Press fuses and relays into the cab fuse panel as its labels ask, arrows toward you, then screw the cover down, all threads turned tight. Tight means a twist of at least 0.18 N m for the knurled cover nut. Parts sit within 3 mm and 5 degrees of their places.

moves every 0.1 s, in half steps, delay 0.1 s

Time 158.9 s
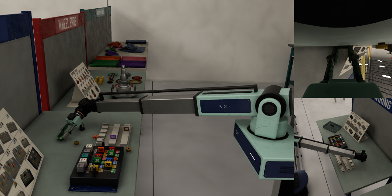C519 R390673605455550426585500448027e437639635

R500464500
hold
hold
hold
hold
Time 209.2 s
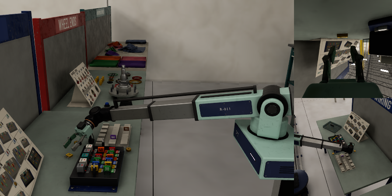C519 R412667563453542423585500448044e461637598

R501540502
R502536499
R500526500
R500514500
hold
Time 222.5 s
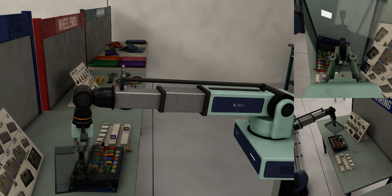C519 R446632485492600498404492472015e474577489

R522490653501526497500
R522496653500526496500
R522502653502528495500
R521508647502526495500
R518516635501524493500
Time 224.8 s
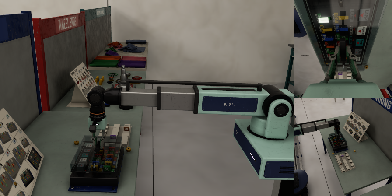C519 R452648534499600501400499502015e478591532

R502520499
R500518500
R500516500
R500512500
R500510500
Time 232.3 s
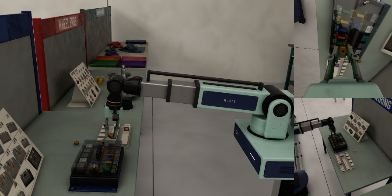C519 R464636535488599501406489467024e497581535

R444516374510358492500
R446532379508364488500
R450546389505376487500
R463558414504404488500
R476560441502432488500
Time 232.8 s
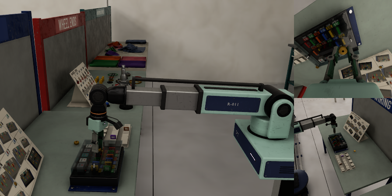C519 R454641511495600500469498405024e483584515

R486546467501462491500
hold
hold
hold
hold
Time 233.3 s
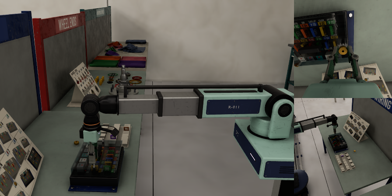C519 R451648506500600500491500400024e476591508

R500504500
R500510500
R500516500
R500520500
R500520500
R500518500
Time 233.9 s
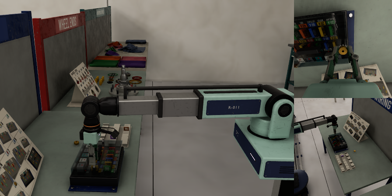C519 R451650505500600500491500400024e476593508

R500514500
R500510500
hold
hold
hold
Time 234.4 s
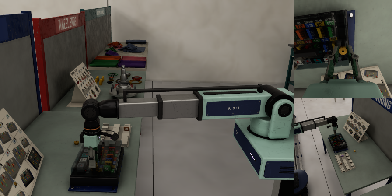C519 R451653506500600500491500400024e476595508

hold
R500502500500546500500
R500502500500594500500
R500502500500632500500
R500502500500646500500
R500502500500652500500
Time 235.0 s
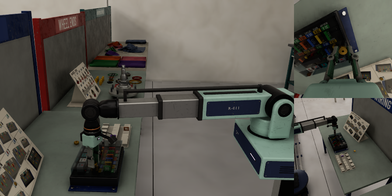C519 R451653506500600500455500411024e476595508

R500502500500654500500
R500502500500656500500
R500504500500656500500
R500502500500656500500
R500502500500654500500
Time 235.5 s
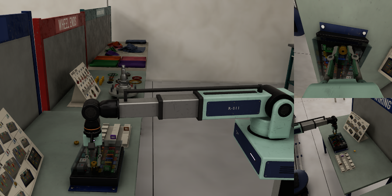C519 R452653506500600500400500494024e476595508

R499502498500654500500
R499502498500656500500
R499502498500656500500
R500504500500656500500
R498502501500654500500
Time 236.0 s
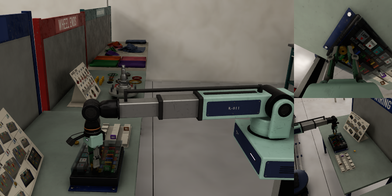C519 R452653506500600500445500584024e477595508

R498502501500654500500
R498502501500656500500
R498502501500656500500
R498502501500656500500
R498504501500656500500
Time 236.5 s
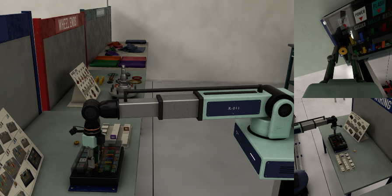C519 R452653505500600500546500589024e476595508

R498502501500656500500
R498502501500654500500
R500502500500654500500
R500502500500656500500
R500504500500656500500
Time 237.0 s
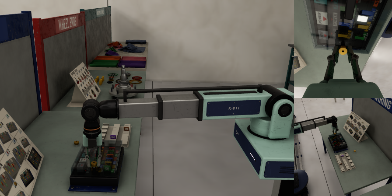C519 R452653505500600500600500505024e476595508

R500504500500656500500
R501502502500656500500
R501504502500648500514
R500504500500608500510
R500504500500562500500
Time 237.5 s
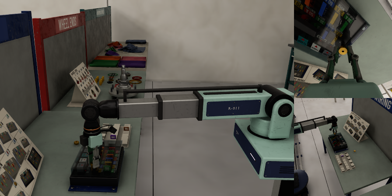C519 R451653505500600500553500415024e476595508

R500502500
R500500500500500500500
R500498500500454500500
R500500500500412500500
R500500500500414500500
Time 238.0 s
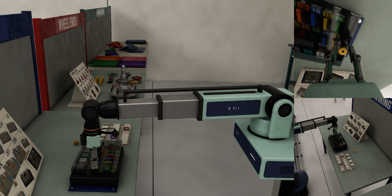C519 R451653506500600500535500406035e476596508

R500500500500442500500
hold
hold
hold
hold
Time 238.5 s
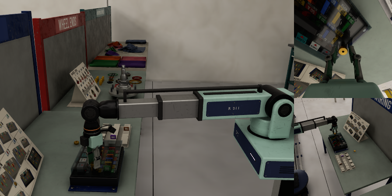C519 R451653506500600500567500426035e476596508

R500498500500452500500
R500498500500402500500
R500498500500360500500
R500498500500344500500
R500498500500338500500
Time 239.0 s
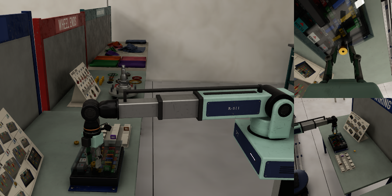C519 R451653506500600500591500458035e476595508

R500500500500336500500
R500500500500334500500
R500500500500334500500
R500500500500334500500
R500500500500334500500
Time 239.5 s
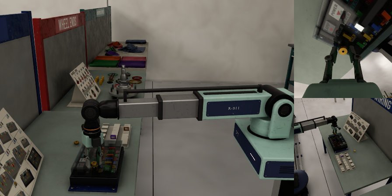C519 R451653506500600500578500563035e476595508

R500500500500334500500
R500500500500336500500
R500500500500336500500
R500500500500336500500
R500500500500334500500
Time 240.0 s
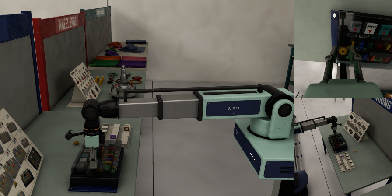C519 R451653506500600500477500597035e476595508

R500500500500334500500
R500500500500334500500
R500500500500334500500
R500500500500334500500
R500500500500336500500
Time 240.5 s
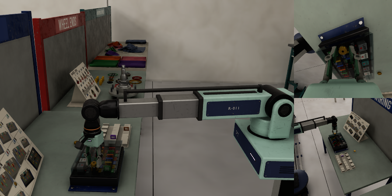C519 R451653506500600500402500521035e476595508

R500500500500336500500
R500500500500336500500
R500500500500334500500
R500500500500342500478
R500500500500384500500
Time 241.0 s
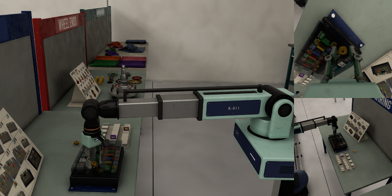C519 R451653506500600500438500421035e476595508

hold
R500500500500472500500
R500500500500498500500
R500500500500546500500
R500500500500598500500
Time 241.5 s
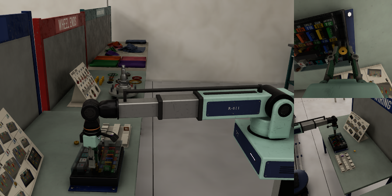C519 R451653506500600500484500401024e476595508

R500500500500636500500
R500500500500656500500
R500500500500662500500
R500500500500664500500
R500500500500664500500
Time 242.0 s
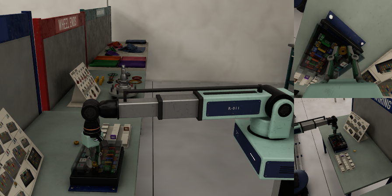C519 R451653506500600500416500445024e476595508

R500500500500666500500
R500500500500666500500
R500500500500666500500
R499500498500666500500
R499500498500666500500
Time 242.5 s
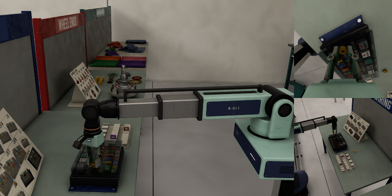C519 R452653506500600500414500552024e476595509

R499500498500666500500
R500500500500666500500
R498500501500666500500
R498500501500664500500
R498500501500664500500
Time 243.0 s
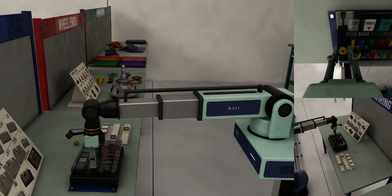C519 R452653506500600500510500600024e477595508

R498500501500666500500
R498500501500666500500
R498500501500666500500
R498500501500666500500
R500500500500658500500
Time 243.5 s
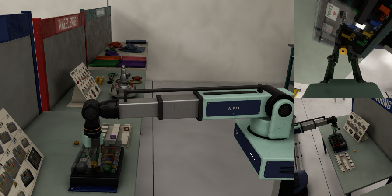C519 R452653505500600500594500534024e476595508

R500500500500616500500
hold
R500500500500528500500
hold
hold
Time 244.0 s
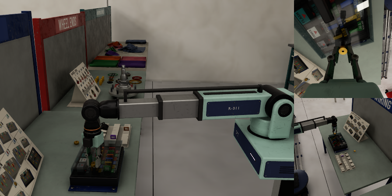C519 R451653505500600500593500464024e476595508

hold
R501500502500500500514
R501500502500500500510
hold
R500500500
R500500500500492500500
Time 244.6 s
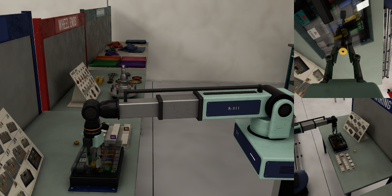C519 R452653506500600500593500462035e477595508

R499500498500450500500
R500500500500402500500
R500500500500364500500
R500500500500346500500
R500500500500338500500
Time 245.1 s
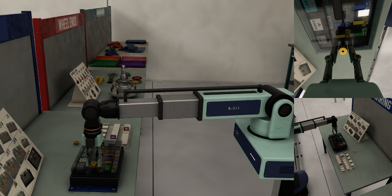C519 R452653506500600500600500502034e477595508

R500500500500336500500
R500500500500334500500
R500500500500334500500
R500500500500334500500
R500500500500336500500
